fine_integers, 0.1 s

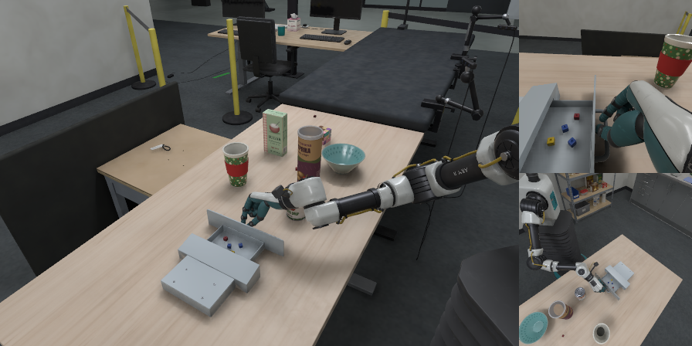R 489 -531 52, 58 11 -81, 41 -89 18, 0, tips 15 37 124, 16 57 126, 6 44 74, -10 40 66, -21 39 60. Camera 590 235 740, -16 -82 -55, -98 21 -4
48895,-53098,5183,28648,7169,9633,0,1495,3710,12447,1591,5674,12569,620,4366,7425,-957,4011,6637,-2140,3917,5982

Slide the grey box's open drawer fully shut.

50420,-51482,5227,28646,7168,9635,0,1530,3703,12455,1568,5652,12595,616,4355,7453,-962,4010,6644,-2123,3919,5993
